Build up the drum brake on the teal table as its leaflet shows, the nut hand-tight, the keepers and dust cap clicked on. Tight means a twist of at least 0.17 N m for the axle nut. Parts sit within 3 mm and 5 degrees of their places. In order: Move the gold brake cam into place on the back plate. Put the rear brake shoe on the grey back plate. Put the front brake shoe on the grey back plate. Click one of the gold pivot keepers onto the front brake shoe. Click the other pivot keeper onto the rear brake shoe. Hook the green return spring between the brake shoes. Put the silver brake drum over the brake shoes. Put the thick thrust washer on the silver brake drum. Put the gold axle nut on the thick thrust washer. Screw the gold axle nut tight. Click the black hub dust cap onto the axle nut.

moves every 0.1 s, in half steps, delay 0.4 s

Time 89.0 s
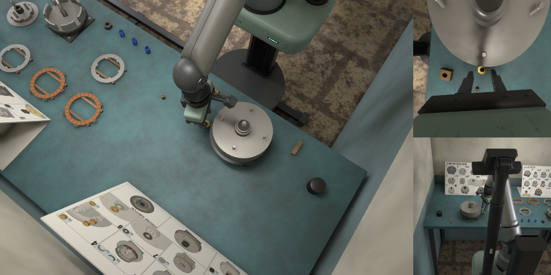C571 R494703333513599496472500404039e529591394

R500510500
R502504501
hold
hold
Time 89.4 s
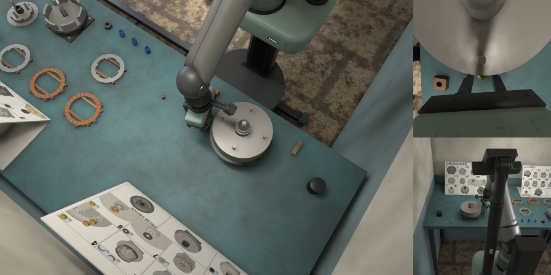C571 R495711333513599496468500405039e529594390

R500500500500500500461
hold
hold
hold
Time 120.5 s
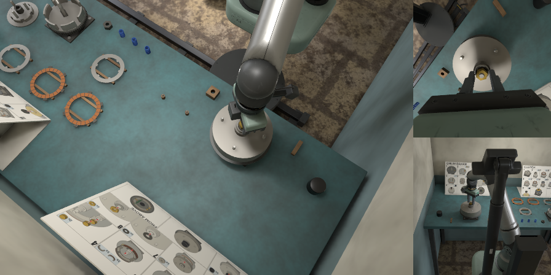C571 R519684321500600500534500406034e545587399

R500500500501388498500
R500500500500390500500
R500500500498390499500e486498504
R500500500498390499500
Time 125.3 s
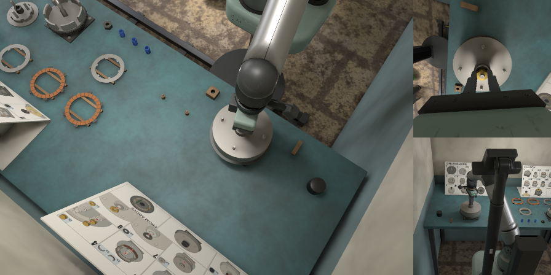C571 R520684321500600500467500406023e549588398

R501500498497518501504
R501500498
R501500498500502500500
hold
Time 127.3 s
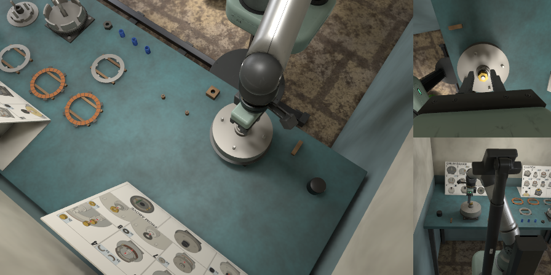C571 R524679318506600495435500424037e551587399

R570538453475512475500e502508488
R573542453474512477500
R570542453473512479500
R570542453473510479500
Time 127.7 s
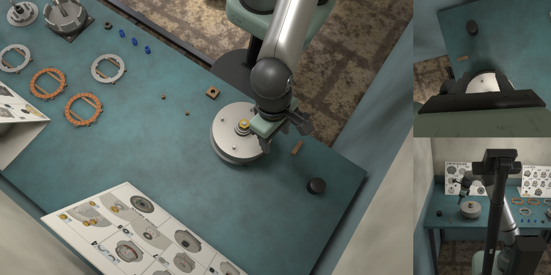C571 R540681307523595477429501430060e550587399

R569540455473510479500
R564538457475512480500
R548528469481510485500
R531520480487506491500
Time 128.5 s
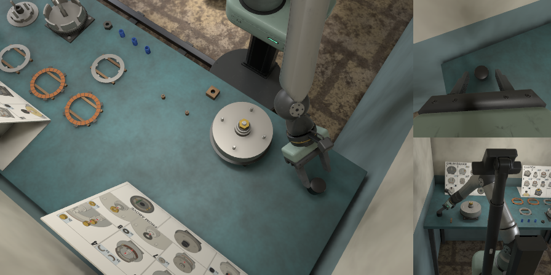C571 R567697289541571443419501442060e546594389

hold
hold
hold
R505510496
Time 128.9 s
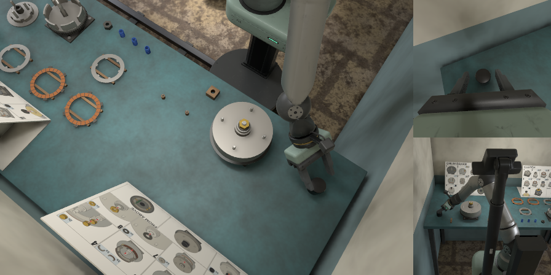C571 R570698287542567439418500443060e545595387

R508524489
R509536487e512524477
R507540490
R503534495
R499526497
R500516500
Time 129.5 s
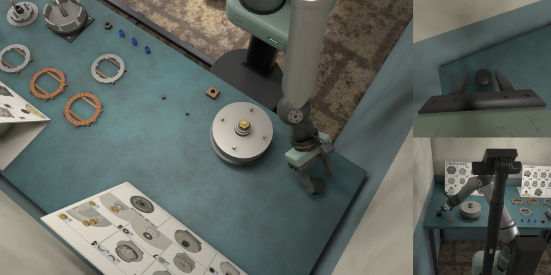C571 R571702286542567439418500443060e545597385

R500510500
hold
hold
R500500500500500500460
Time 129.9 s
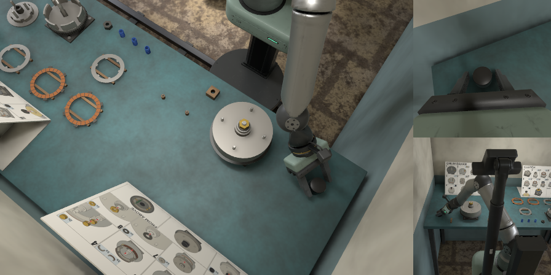C571 R572709285542567439418500443060e547602381

R502500501500500500460
R502500501500500500460
R500498500500500500490
R500498500500500500490
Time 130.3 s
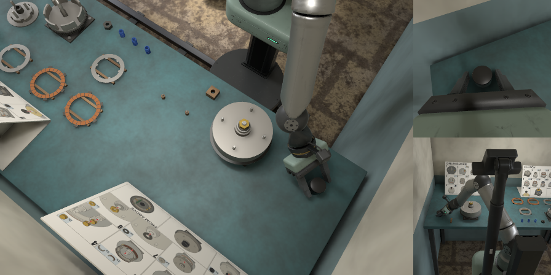C571 R572710285542567439418500443060e547602380

R500500500500500500490
hold
hold
hold
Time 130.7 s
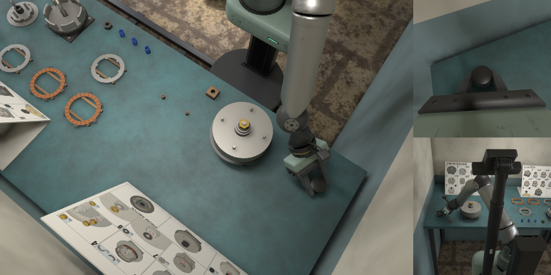C571 R572710285542567439418500443043e547602380

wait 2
R500480500
R497460501
R490438506
R483422511
R476408519
R470402523
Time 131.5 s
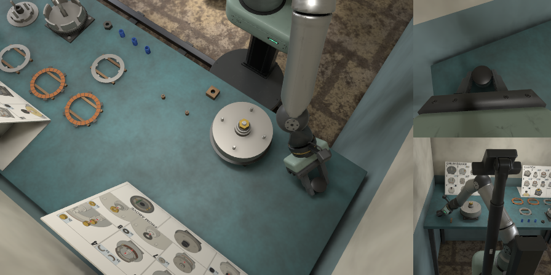C571 R572709285542567439418500443043e547601381

R461404527
R456410531
R442426541
R427446552
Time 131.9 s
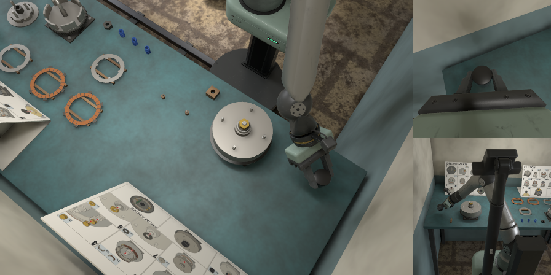C571 R569694287542567439418500443043e545592391

R417470558
R413488560
R411500561
R411508561
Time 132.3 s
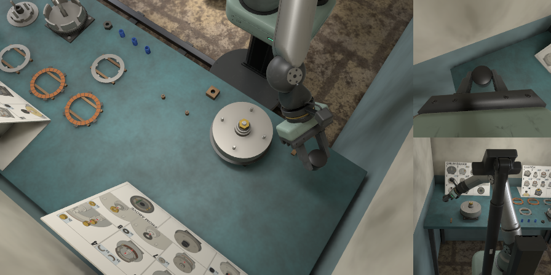C571 R558672295542567439418500443043e542583406

R414518559e485494515
R421528555
R439528542
R458524528
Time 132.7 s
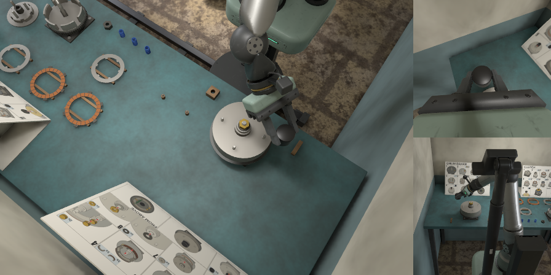C571 R539668308542567439418500443043e537579416

R478518516
R489510508500502500500
hold
hold
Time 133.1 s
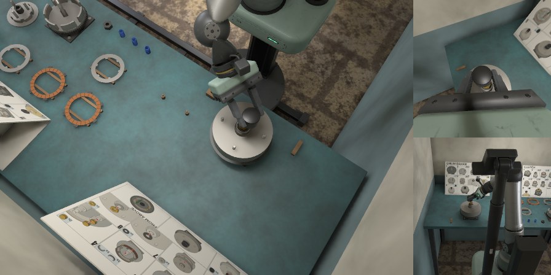C571 R523672319542567439418500443043e533578418

R500500500
hold
hold
hold
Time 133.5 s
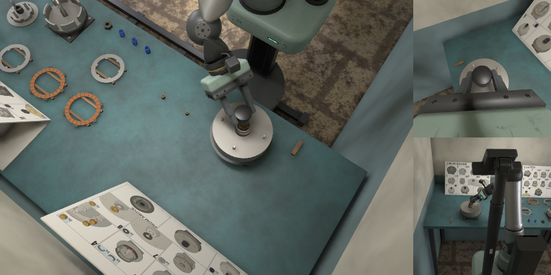C571 R519675323542567439417500444043e532578417

hold
R505504491
R511510483498500499500
R509520487
R502528496498500499500
R500532500
R501530498
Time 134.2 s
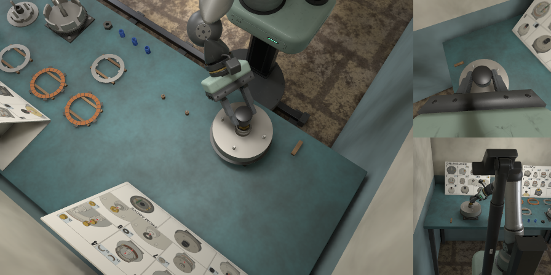C571 R519676321542567439417500444043e532579417

R501524498
R501518498
R502514496
R502514496
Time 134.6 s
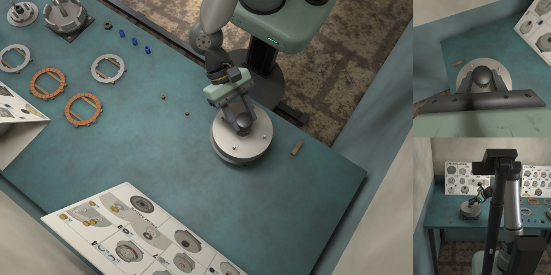C571 R520682320543566438417500444043e531581413

R502514496
hold
hold
R498508499
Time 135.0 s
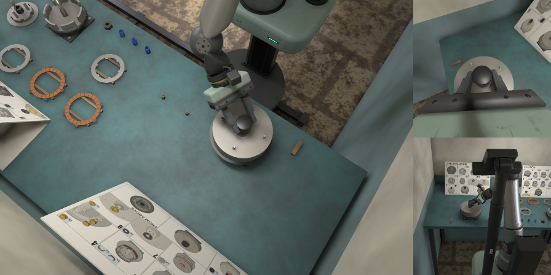C571 R520684320543565438417500444043e530582410

R497502501
R496498503
R496496503
hold
R495494504
hold
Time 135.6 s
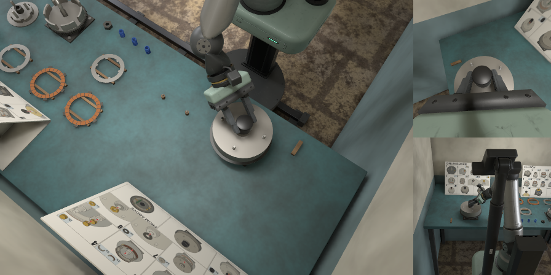C571 R520684320543566438417500444043e530582410

hold
R495494504500500500513
hold
hold
R500500500
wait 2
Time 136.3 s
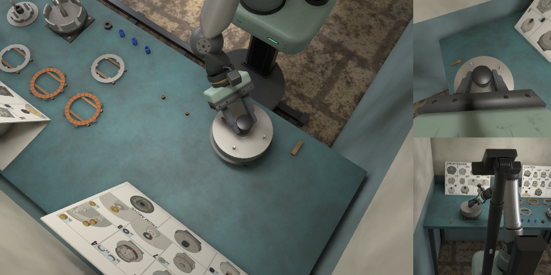C571 R520684320543566438417500444056e530582411

R500484500
R499466502
R495450509
R489442517
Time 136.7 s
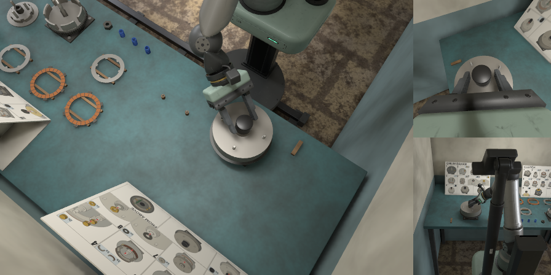C571 R520683320543566438417500444056e530581411

R480436530
R471436541
R474450536
R482468525
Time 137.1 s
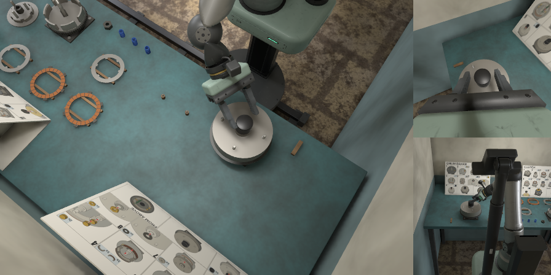C571 R519675322543566438417500444056e531579416

R492482511
R494490506
hold
hold
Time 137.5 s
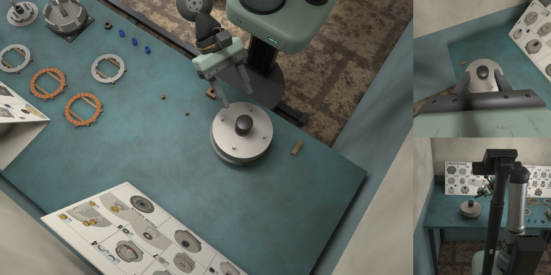C571 R514663329542566438417500444056e533575427

hold
hold
hold
hold
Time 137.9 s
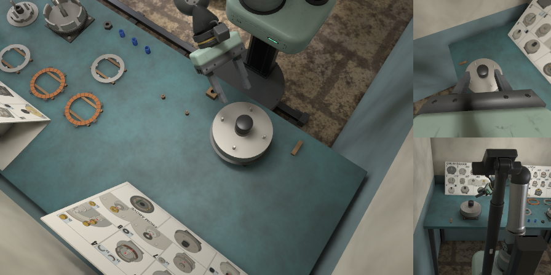C571 R513661331543566438417500444056e533575429

hold
hold
hold
hold
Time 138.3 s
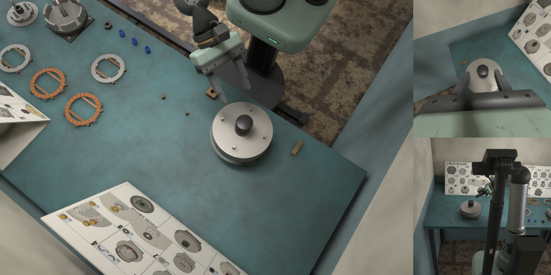C571 R513661331543566438417500444056e533575429

hold
hold
hold
hold
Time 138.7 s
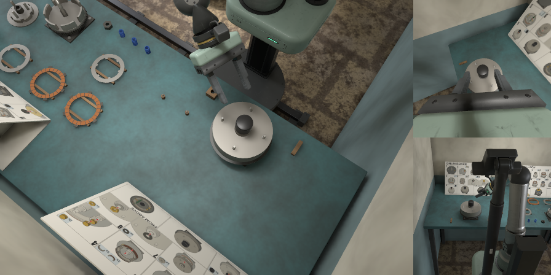C571 R513661331543566438417500444056e533575429

done
